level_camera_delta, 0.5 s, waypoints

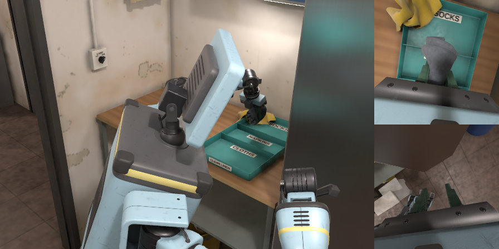R 320 766 798, 25 96 15, 51 0 -86, 43. L 315 827 1638, 25 93 26, 73 0 -69, 28. Base. Camera 969, 0 47 88, 100 0 0

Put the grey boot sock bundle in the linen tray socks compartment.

R500502500500500500500 L597533510503501498499 B500500500
